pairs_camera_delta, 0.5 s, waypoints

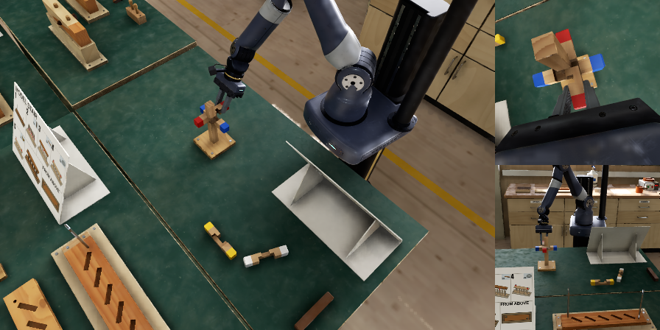R -98 -212 1309, -37 76 54, -66 -62 43, 25. Base. Camera 1902, 0 -56 -83

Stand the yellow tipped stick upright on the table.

position x=+0 y=+0 z=+0 grip=+24 | base forward=+0 left=+0 turn_left=+0.0
